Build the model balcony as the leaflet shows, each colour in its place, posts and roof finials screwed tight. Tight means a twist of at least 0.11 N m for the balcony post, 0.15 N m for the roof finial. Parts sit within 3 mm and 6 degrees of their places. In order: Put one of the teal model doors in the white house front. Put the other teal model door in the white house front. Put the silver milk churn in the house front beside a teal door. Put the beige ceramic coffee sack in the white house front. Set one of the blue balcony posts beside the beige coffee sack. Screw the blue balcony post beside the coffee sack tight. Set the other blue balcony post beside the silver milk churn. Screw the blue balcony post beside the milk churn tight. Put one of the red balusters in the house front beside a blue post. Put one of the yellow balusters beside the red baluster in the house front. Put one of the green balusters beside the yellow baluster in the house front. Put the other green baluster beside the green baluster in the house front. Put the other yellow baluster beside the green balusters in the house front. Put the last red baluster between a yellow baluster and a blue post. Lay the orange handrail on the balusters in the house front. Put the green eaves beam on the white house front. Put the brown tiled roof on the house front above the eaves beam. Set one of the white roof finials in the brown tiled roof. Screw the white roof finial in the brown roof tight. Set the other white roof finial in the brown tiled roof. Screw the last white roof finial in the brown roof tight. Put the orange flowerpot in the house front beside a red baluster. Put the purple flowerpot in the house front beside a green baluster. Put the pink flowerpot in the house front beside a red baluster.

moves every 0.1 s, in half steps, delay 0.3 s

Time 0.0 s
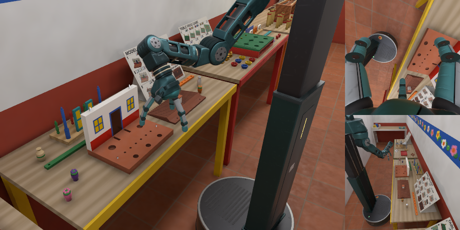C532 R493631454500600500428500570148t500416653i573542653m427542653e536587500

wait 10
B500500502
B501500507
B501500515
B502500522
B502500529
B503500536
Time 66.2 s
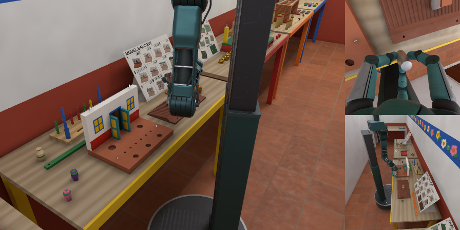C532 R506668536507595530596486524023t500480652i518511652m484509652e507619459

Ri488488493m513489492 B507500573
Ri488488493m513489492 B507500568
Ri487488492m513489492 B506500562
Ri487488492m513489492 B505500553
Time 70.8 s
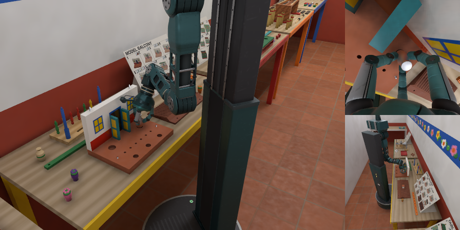C532 R462679526478595520534488593023t500480652i518511652m484509652e507623470

Ri488487493m512489493
R500500498i488487493m512489492
R502502498i488487493m512489492
R502504500i488487493m512489493
R500506500i488487493m512489493
R500504500i488487493m512489493
R500504498i488487493m512489493
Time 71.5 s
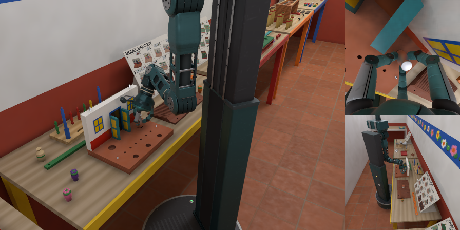C532 R462679525478595520534488593023t500480652i518511652m484509652e507623470

R500504498i488487493m512489493
R500504500i488487493m512489493
R500504500i488487492m512489492
R500506500i488487493m512489493
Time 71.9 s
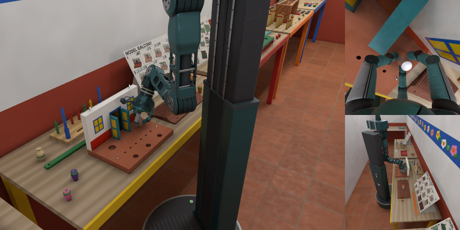C532 R462680525478595520534488593023t500480652i518511652m484509652e507623470

R500506500i488487493m512489492
R502506500t500513494i488487493m512489492
R502504500i488487493m512489492
R500504498i488487493m512489493
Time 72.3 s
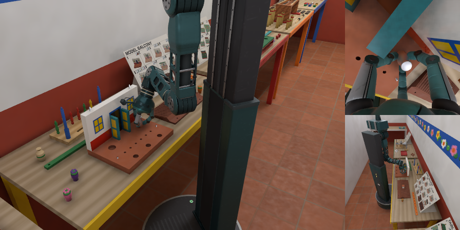C532 R462681525478595520534488593023t500480652i518511652m484509652e507623470

R500506498i488487493m512489493
R502508498i488487493m512489493
R500498500i488487493m512489493
Ri488487493m512489493
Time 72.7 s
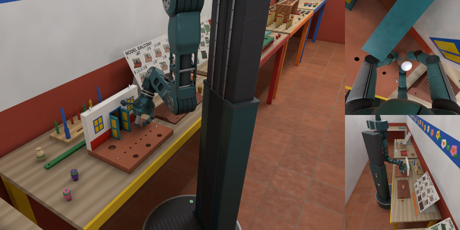C532 R462682525478595521534488593023t500480652i518511652m484509652e507623470

Rt500514494i488487493m512489493
R500500500i488487493m512489493
Rt500513494i488487493m512489493
Ri488487493m512489493
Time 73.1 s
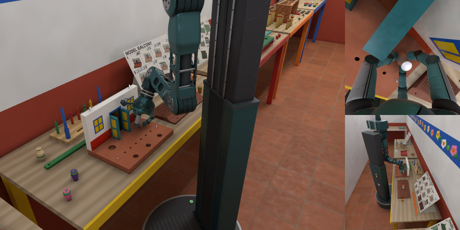C532 R462682525478595520534488593023t500480652i518511652m484509652e507623470

Rt500508497i493492496m507493496
Rt500501499i499499499m501499499
Rt500499500i501500500m499500500
Rt500499500i501501500m499501500
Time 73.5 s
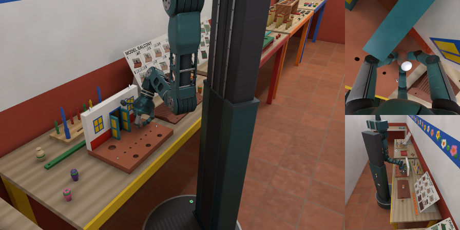C532 R462682525478595520534488593023t500480652i518511652m484509652e507623470

Rt500498500i501501500m498501500
Rt500498500i502501500m498501500
hold
hold
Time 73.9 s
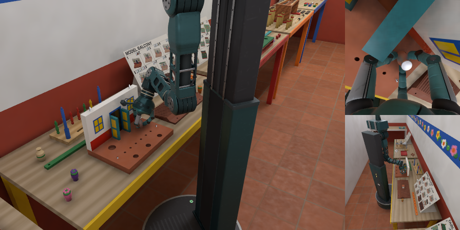C532 R462682525478595520534488593027t500478652i520512652m483510652e507623470

Rt500499500i499500500m498501500
Rm498501500
Rm498501500
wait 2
R500494500502500502500t500498500i502501500m498501500
R500484500506500503500
